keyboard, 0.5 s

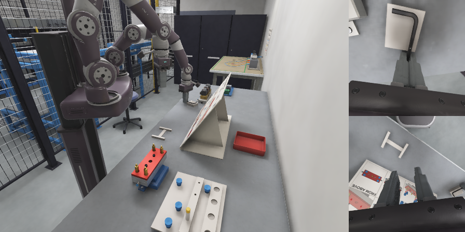R -57 252 807, 0 100 0, -35 0 94, 30. L 80 481 1145, 0 100 0, -68 0 -73, 5. Base. Camera 1353, 0 47 89, 100 0 0

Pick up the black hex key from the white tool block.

L> d2 r45 w2 l1 x5
